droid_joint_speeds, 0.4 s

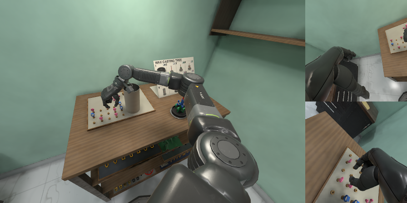R joints 91 60 -83 93 105 -60 -41, 537 -256 123, 12 -5 -99, 39 92 0, 12, tips 15 28 124, 15 65 125, 6 44 74, -10 40 66, -21 39 60. L joints 139 20 -66 88 97 -116 71, 368 50 510, 0 1 -100, -100 0 0, 96, tips 15 12 123, 21 -106 124, 4 -106 125, -13 -107 122, -28 -104 102. Torso joints 250. Head -49 37. Camera 97 -68 530, 47 -60 -64, -75 -66 6

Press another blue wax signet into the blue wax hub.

[-0.05, -0.80, -0.05, -1.03, 0.17, -0.12, -0.17, 0.87, 0.000, 0.000, 0.000, 0.000, 0.000, 0.000, 0.000, 0.000, 0.000, 0.000, 0.000, 0.000, 0.000, 0.000, 0.000, -0.01, 0.00, 0.00, 0.02, 0.00, 0.01, 0.01, 0.00, 0.000, 0.000, 0.000, 0.000, 0.000, 0.000, 0.000, 0.000, 0.000, 0.000, 0.000, 0.000, 0.000, 0.000, 0.000, 0.005, 0.00, 0.00]
